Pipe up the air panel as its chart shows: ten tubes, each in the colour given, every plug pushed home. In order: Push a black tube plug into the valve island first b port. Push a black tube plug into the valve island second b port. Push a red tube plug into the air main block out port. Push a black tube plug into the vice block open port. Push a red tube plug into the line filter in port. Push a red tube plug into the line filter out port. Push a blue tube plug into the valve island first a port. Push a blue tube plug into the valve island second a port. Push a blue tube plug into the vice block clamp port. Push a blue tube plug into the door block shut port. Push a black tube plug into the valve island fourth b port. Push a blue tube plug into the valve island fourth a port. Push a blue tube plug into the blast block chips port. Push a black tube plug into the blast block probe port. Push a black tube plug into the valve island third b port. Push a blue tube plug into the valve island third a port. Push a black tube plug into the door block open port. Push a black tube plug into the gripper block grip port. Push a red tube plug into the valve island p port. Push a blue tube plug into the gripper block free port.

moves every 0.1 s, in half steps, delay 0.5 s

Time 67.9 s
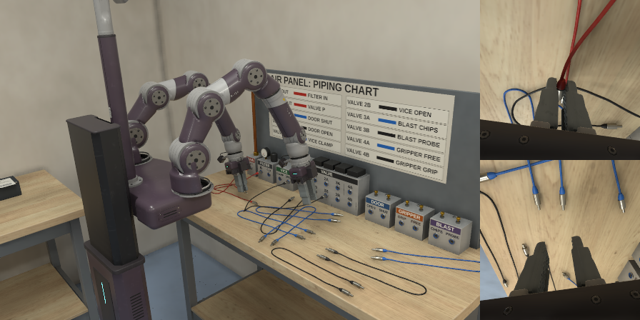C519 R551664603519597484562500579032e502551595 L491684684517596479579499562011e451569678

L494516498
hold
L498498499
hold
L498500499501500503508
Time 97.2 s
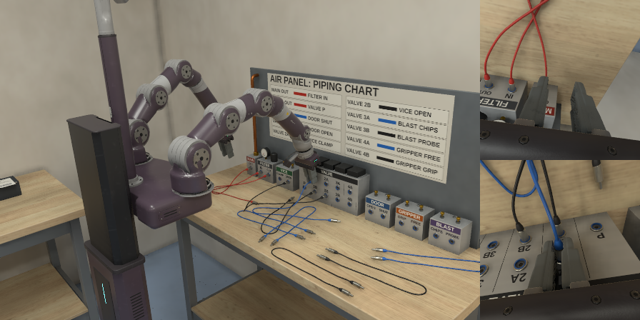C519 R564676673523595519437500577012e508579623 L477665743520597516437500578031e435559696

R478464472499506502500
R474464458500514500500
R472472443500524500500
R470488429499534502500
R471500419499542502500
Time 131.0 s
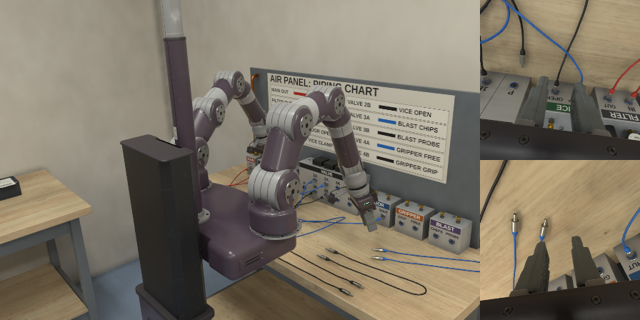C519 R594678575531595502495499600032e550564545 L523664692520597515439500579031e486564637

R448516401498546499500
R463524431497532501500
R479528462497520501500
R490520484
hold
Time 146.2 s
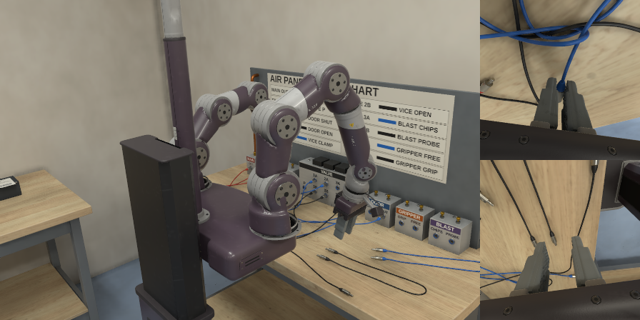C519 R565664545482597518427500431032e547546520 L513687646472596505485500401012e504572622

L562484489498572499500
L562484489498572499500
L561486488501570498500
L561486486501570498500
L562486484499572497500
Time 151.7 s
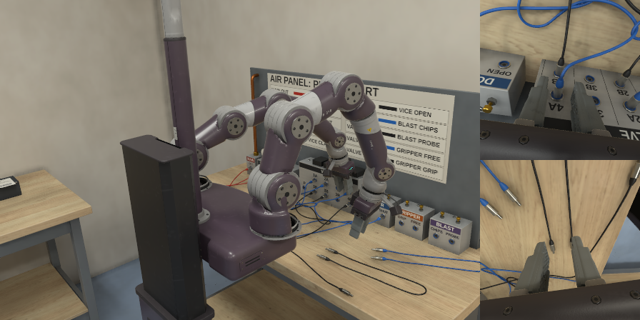C519 R580670554478596516439499421032e557553526 L588669638522596519437500577032e522577605

R538532525501488498500 L455496464496500507500
R519528514 L459498470496500505500
R504516506503498499500 L476498484
L489500494
R500498500501500498500 L496498499
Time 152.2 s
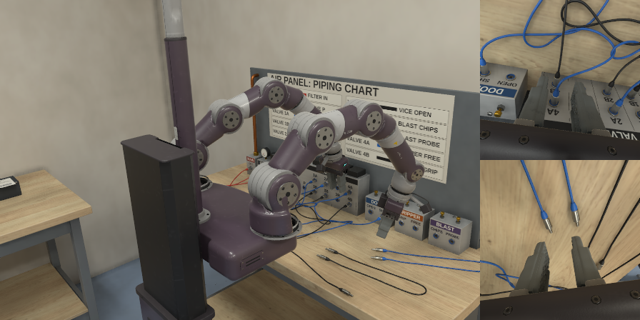C519 R602679567472595511462499408032e572574536 L579665631518597515437500577032e518567602

hold
R496502499
R489518501501498498500
R485534501501496498500
R484544503
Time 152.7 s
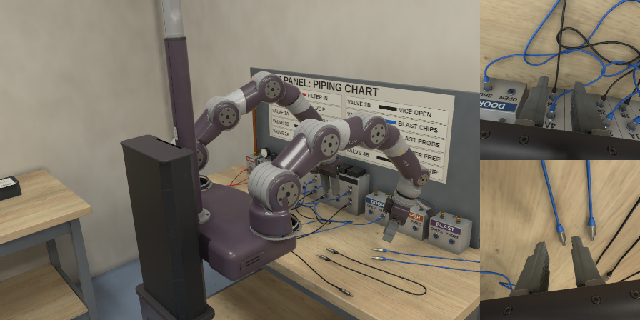C519 R607684569472595510466500406032e576583539 L573665626515598513437499577032e515562600

R486544504501498498500
R489532503
R494518500
R496512499500500500500
R498508499
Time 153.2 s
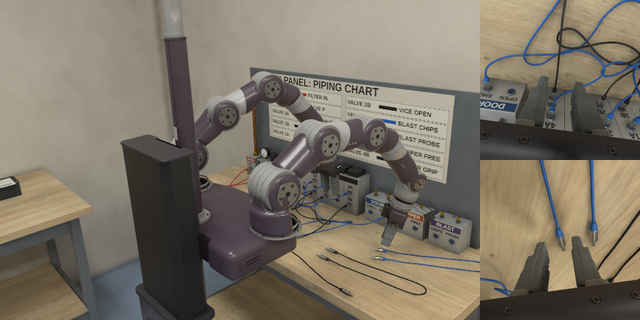C519 R605689570473596509467500406032e576585540 L573664626515598513437499577032e515562600

hold
hold
R496500501500500500468
hold
hold
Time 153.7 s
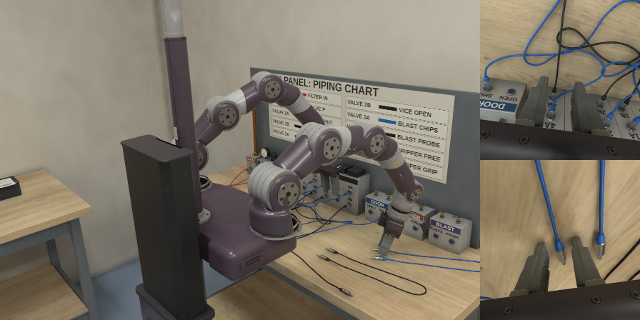C519 R603697570473596509468500405032e577590541 L573664626515598513437499577032e515562600

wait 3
R496482499
R498464499500504500500
R502458501500518500500
R506462500500532500500 L496498499
R515466500500548500500
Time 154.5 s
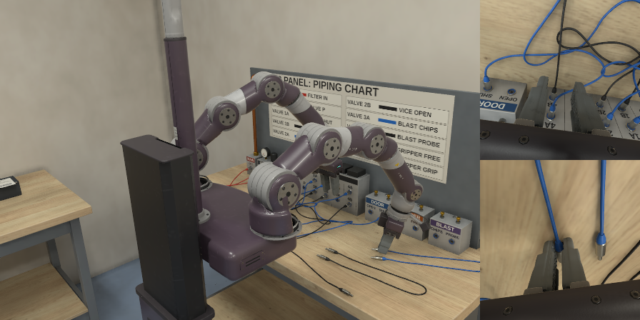C519 R603697570473596509468500405012e577591541 L573664626515598513437499577032e516562600

R523466501500560500500
R530472499500566500500
R533480496502566501500
R533486496502566501500
R533490496500566500500
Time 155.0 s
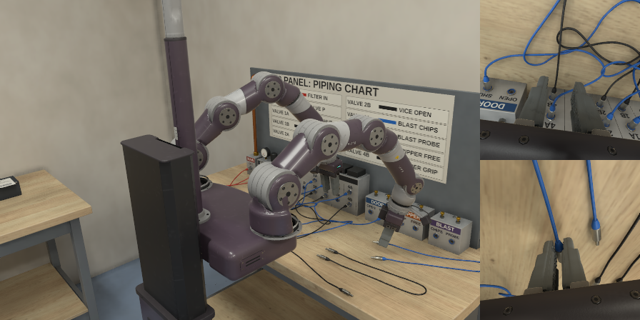C519 R604690570474596513456500410012e576584539 L573664626515598513437499577032e515562600

R535492496501566498500
R535492495501566498500
R534492492500566500500
R534492492500566500500
R535494490500566500500
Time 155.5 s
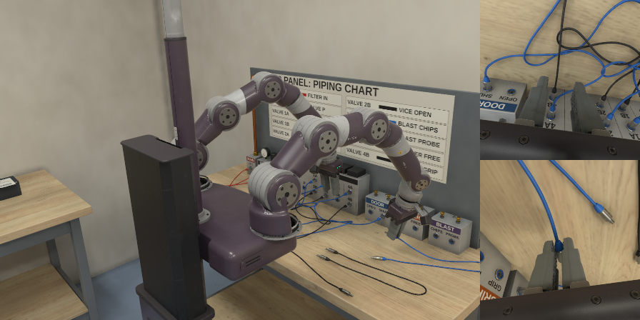C519 R612684570485596525414500450012e576578534 L573664626515598513437499577032e515562600

R535494490500566500500
R538496491501566498500
R538500491501566498500
R540504492501562498500
R537510495500554500500
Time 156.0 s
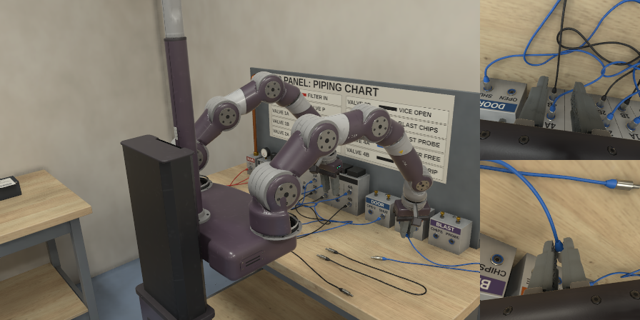C519 R622682568503596529400500509012e576576532 L573664626515598513437499577032e516562600

R532516500500538500500
R525520506498522499500
R520520509499510497500
R516518509
R506512506
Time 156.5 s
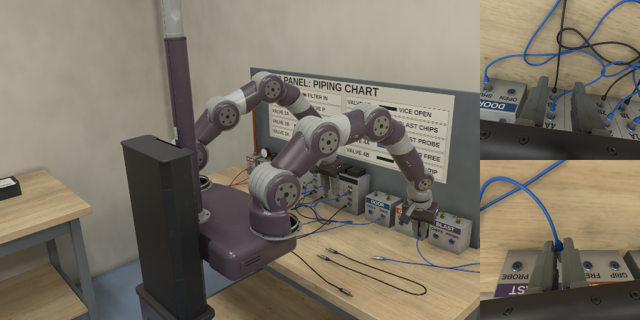C519 R633682566519595523423500563012e577576533 L573664626515598513437499577032e515562600

hold
R497498501
hold
hold
R497496501501500503500
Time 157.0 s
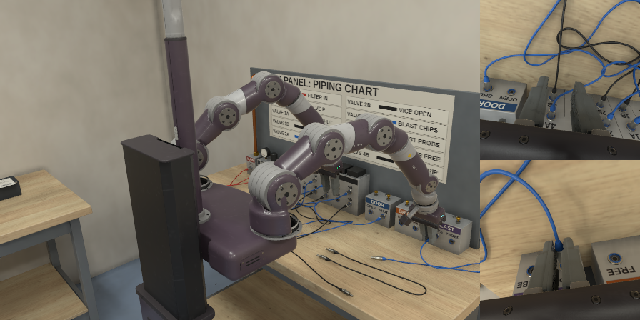C519 R640688567523596518437501578012e580584536 L573665626515598513437499577032e515562600

R499496504
R504496506
R508496509
R510496509
R508498509
hold
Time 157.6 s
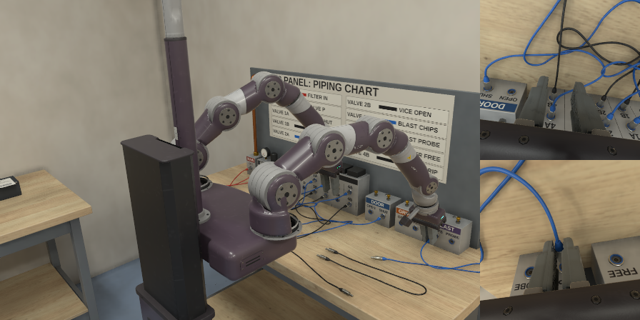C519 R641689568523596518437500577012e580585536 L573664626515598513437499577032e515562600

hold
hold
R508496509
R514496515503500497500
R516496516
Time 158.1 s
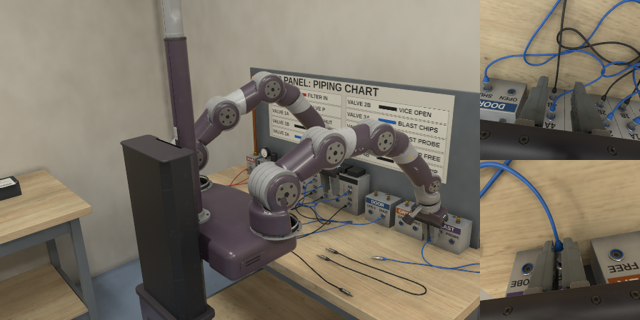C519 R642689570522596518437500577012e581588536 L573664626515598513437499577032e515562600

R519494519504500495500
hold
hold
R504494506
R499496502501500496500
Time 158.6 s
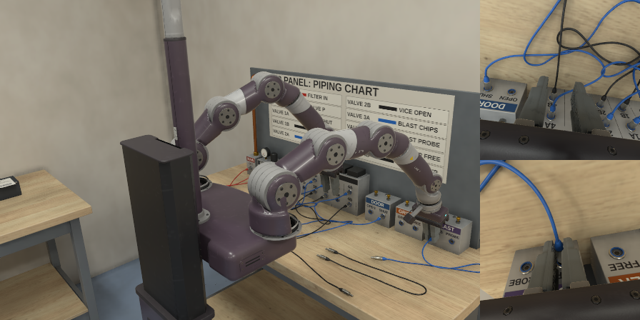C519 R643689570521596518437499578012e581589537 L573664626515598513437499577032e516562600

R496496499501500498500
R492496498500500500500
R490496497
hold
hold
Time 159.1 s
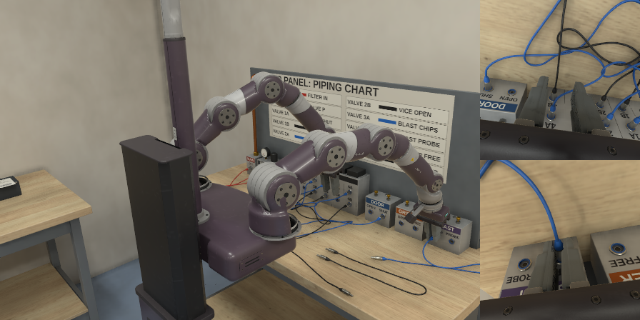C519 R645689571522596519437499577012e582591537 L573664626515598513437499577032e516563600

R496496499500500500500
hold
hold
hold
R498498499
